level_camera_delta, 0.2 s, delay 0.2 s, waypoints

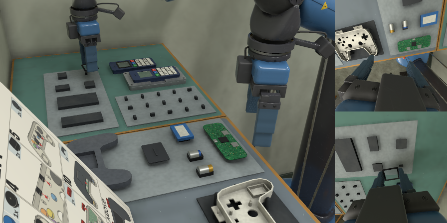R -206 402 917, 0 100 0, -42 0 91, 42. L 159 338 532, 0 100 0, 8 0 100, 94. Camera 448, 1 51 86, 100 -1 0

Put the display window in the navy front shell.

R567501496500507499497 L500500500
